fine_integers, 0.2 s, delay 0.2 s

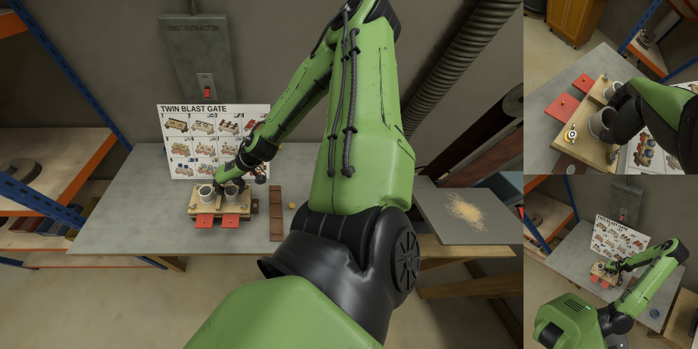R 398 -236 109, 2 -1 -100, 75 67 0, 39, tips 15 17 124, 23 71 125, 5 70 125, -10 43 56. Base. Head -49 52. Camera 100 -56 619, 41 -47 -78, -75 -66 0
39825,-23585,10907,12743,28472,-88,3854,1478,1716,12405,2344,7145,12541,540,6994,12489,-1002,4286,5588,0,0,0,-8495,9004

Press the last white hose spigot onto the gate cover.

39766,-23690,10995,12760,28462,-87,2534,1478,2247,12420,2296,6941,12535,584,6574,12422,-1002,4187,5799,-7,0,-5,-8490,9004
